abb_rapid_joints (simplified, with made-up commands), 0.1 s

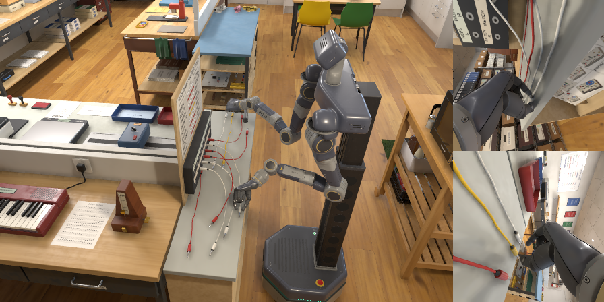R joints 15 18 26 85 -6 -41 -56, 505 -549 46, 9 -70 -71, 99 1 12, 13, tips 15 27 124, 16 67 125, 6 44 74, -10 40 66, -21 39 59. L joints 13 -18 -31 108 -65 -63 18, 390 248 12, 8 71 -70, -99 -1 -12, 6, tips 12 -33 123, 16 -64 125, 7 -43 75, -10 -40 66, -21 -39 60. Torso joints 664. Base. Camera 315 1390 1222, 9 -79 -61, -99 -11 -1
T_ROB_R: MoveAbsJ [14.6,17.9,26.4,85.0,-5.5,-40.6,-56.1], v10, fine, tool0;
T_ROB_R: g_MoveTo 13.2;
T_ROB_R: Set_thumb [15.2,27.0,123.9];
T_ROB_R: Set_index [15.6,66.7,125.0];
T_ROB_R: Set_middle [6.4,43.7,74.1];
T_ROB_R: Set_ring [-9.6,40.2,65.7];
T_ROB_R: Set_little [-21.0,39.4,59.5];
T_ROB_L: MoveAbsJ [12.8,-18.3,-31.0,107.8,-64.8,-62.7,17.5], v10, fine, tool0;
T_ROB_L: g_MoveTo 5.6;
T_ROB_L: Set_thumb [12.3,-33.1,123.3];
T_ROB_L: Set_index [15.6,-64.2,125.5];
T_ROB_L: Set_middle [6.6,-43.2,74.5];
T_ROB_L: Set_ring [-9.9,-40.2,65.9];
T_ROB_L: Set_little [-21.4,-38.9,59.9];
Set_torso [663.9];
Set_base [0.0,0.0,0.0];

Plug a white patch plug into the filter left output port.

T_ROB_R: MoveAbsJ [14.5,18.0,26.4,85.1,-5.6,-40.7,-56.0], v10, fine, tool0;
T_ROB_R: g_MoveTo 12.5;
T_ROB_R: Set_thumb [15.0,27.0,123.9];
T_ROB_R: Set_index [15.5,66.2,124.9];
T_ROB_R: Set_middle [6.4,43.8,74.3];
T_ROB_R: Set_ring [-9.7,40.1,65.1];
T_ROB_R: Set_little [-20.7,39.3,59.5];
T_ROB_L: MoveAbsJ [12.9,-18.6,-30.5,107.5,-64.7,-62.2,17.7], v30, fine, tool0;
T_ROB_L: g_MoveTo 4.7;
T_ROB_L: Set_thumb [15.3,-33.1,124.7];
T_ROB_L: Set_index [15.6,-59.7,125.5];
T_ROB_L: Set_middle [6.5,-43.3,74.7];
T_ROB_L: Set_little [-21.5,-39.0,59.6];
Set_base [-0.1,0.0,0.0];
